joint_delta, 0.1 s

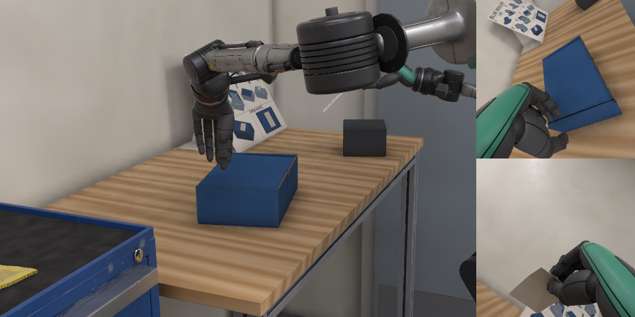R joints 4 31 -5 104 125 -22 -89, 555 -186 207, 75 50 -44, 37 24 90, 0, tips 15 43 124, 21 54 125, 4 53 126, -12 49 121, -28 51 109. L joints 70 74 -75 93 105 -52 -37, 499 327 142, 0 0 -100, -67 74 0, 26, tips 15 -26 124, 21 -67 125, 4 -67 125, -13 -68 122, -28 -70 109. Torso joints 350. Base. Camera -387 1209 484, 67 -69 -26, -73 -69 -3

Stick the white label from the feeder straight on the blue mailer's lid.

R524493418534444589536500t501513495i499491496m500495498r500500500l500500500 L500500500500499501500499t500500500i500500500m500500500r500500500l500500500
